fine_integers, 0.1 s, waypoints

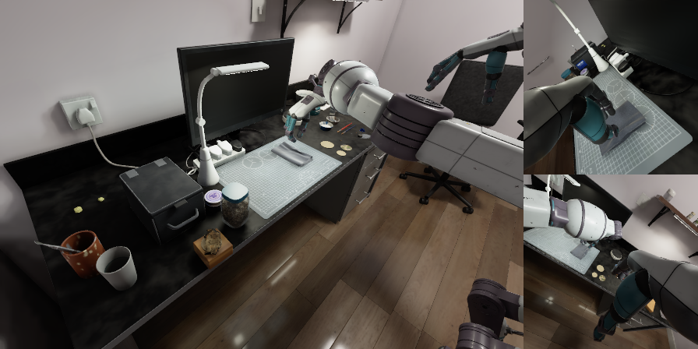R 570 -109 336, 0 0 -100, 100 0 0, 119, tips 21 -14 152, 30 130 154, 6 130 155. L 973 76 85, 1 1 -100, -15 -99 -1, 23, tips 21 -36 153, 29 -79 155, 6 -80 154. Camera 499 785 530, 53 -59 -61, -71 -70 6
56951,-10905,33626,22215,22202,20,11900,2128,-1357,15191,2994,12957,15361,574,13024,15452,97281,7607,8546,-31259,2367,-116,2261,2147,-3642,15287,2949,-7924,15471,584,-7961,15420

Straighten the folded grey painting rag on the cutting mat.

57068,-10863,33581,22208,22207,-4,11900,2125,-1353,15192,2996,12954,15362,572,13023,15453,96072,10963,9116,-31333,1832,10,2296,2156,-3562,15293,2963,-7973,15431,567,-7980,15446
